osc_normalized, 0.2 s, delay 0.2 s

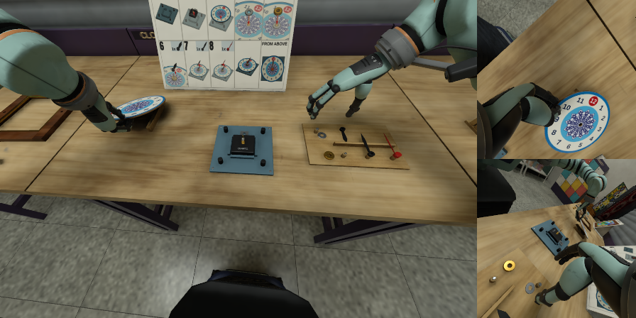R 564 -160 85, 0 0 -100, -8 100 0, 66, tips 13 0 105, 18 78 105, 4 79 105. L 552 336 76, 85 15 -51, 50 8 86, 0, tips 15 -50 96, 18 -61 108, 3 -59 109. Base. Camera 271 10 332, 54 8 -84, 10 -99 -4

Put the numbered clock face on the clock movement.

[0.000, 0.000, 0.000, 0.000, 0.000, 0.000, -0.64, 0.000, 0.000, 0.000, 0.000, 0.000, 0.000, 0.000, 0.000, 0.000, 0.003, 0.001, 0.018, 0.000, 0.000, 0.000, 1.00, 0.000, 0.000, 0.000, 0.000, 0.000, 0.000, 0.000, 0.000, 0.000, 0.000, 0.000, 0.000]
